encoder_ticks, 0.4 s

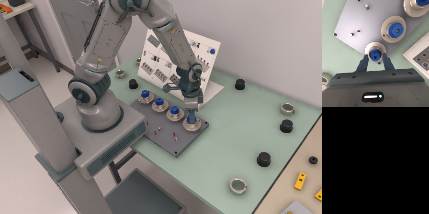R joints 66 29 27 136 -36 22 -141, 314 -230 80, -1 0 -100, 74 68 0, 41. Torso joints 612. Base. Camera -251 -729 850, 47 56 -68, 68 -72 -12
2799,2378,2354,3597,1637,2298,449,41,612,0,0,2048

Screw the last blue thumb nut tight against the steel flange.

2809,2379,2362,3599,1632,2295,425,41,612,0,0,2048
